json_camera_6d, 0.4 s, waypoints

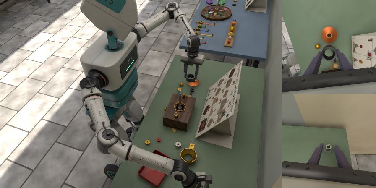R 312 472 932, 64 72 27, -48 65 -59, 44. L 318 -113 1469, 9 70 71, 92 22 -33, 54. Base. Camera 1093, -8 -70 -71
{"right": {"position": [0.312, 0.472, 0.932], "rotation": [0.599, -0.243, -0.763, -0.481, 0.652, -0.586], "gripper": 0.044}, "left": {"position": [0.318, -0.113, 1.469], "rotation": [0.385, -0.677, 0.628, 0.919, 0.217, -0.329], "gripper": 0.054}, "base": [0.000, 0.000, 0.000]}

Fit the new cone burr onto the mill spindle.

{"right": {"position": [0.313, 0.474, 0.930], "rotation": [0.588, -0.247, -0.771, -0.494, 0.644, -0.583], "gripper": 0.044}, "left": {"position": [0.318, -0.113, 1.468], "rotation": [0.384, -0.676, 0.629, 0.919, 0.216, -0.329], "gripper": 0.043}, "base": [0.000, 0.000, 0.000]}
